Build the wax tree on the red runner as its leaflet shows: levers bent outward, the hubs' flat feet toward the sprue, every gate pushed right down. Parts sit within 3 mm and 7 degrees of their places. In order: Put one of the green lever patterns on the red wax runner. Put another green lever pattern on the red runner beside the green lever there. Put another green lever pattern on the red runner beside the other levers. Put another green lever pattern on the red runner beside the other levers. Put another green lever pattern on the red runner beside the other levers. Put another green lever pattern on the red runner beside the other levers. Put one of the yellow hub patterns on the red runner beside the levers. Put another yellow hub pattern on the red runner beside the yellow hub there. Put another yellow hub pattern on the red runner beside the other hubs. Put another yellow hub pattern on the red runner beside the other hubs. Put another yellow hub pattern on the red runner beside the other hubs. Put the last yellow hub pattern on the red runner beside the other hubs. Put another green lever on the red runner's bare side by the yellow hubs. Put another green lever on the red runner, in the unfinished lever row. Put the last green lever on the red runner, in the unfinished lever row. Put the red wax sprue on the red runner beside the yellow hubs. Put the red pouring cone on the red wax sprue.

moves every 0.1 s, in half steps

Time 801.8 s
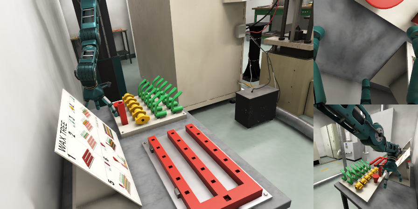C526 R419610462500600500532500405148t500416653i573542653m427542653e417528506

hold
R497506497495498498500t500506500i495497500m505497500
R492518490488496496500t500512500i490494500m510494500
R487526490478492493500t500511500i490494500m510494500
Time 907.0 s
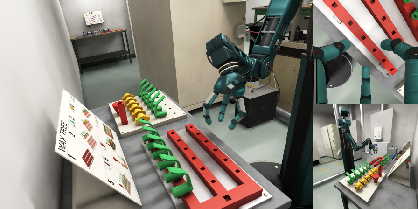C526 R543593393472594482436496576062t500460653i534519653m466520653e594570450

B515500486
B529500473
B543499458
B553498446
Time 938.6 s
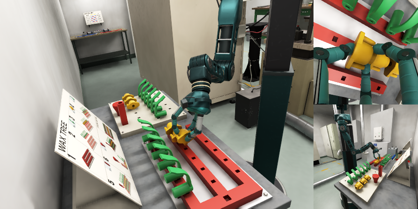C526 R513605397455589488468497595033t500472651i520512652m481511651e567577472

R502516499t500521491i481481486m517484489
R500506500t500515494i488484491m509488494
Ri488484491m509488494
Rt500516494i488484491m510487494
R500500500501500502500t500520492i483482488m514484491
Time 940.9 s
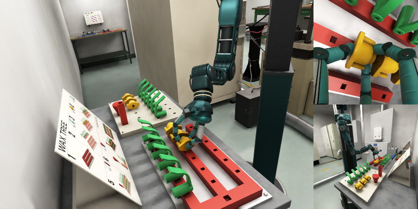C526 R513612397453587488467496594033t500472651i520512651m480511651e569578474

R501500497t500499500i501501500
R500500496t500498500i502501500m499501500
R500498496t500498500i502501500m498501500
R501496497t500495500i506503500m495503500
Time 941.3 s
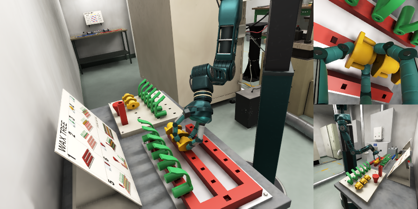C526 R513612396453587488467495594038t500469651i522513652m478513652e568578473

Rt500489500i513507500m487508500
Rt500490501i511506501m485509500
Rt500495501m490506501
Rt500501501m497502501
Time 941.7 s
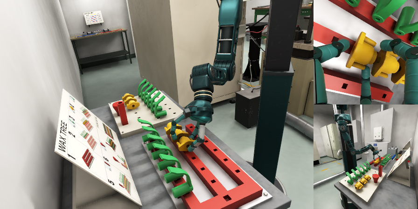C526 R513611396453587488467495594064t500458652i533519652m465520652e568578473

Rm501499500
Rm502499500
R503494501
R505480502499502498500
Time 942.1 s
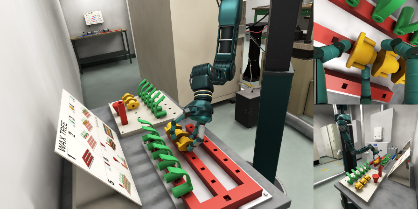C526 R513611396453587488467495594063t500461653i534520653m465520652e568578473

R507468506500502496500
R502462512500502496500
R493462522502500493500
R481466533503500492500
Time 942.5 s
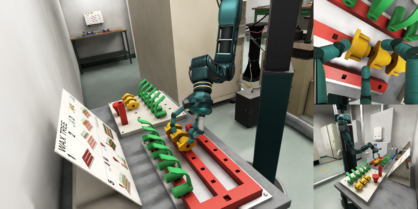C526 R514604399456589489468496595062t500461653i534520653m466520652e567578473

R465468548503500492500
R448472565504500494500
R436474578505500496500
R430478585507500495500
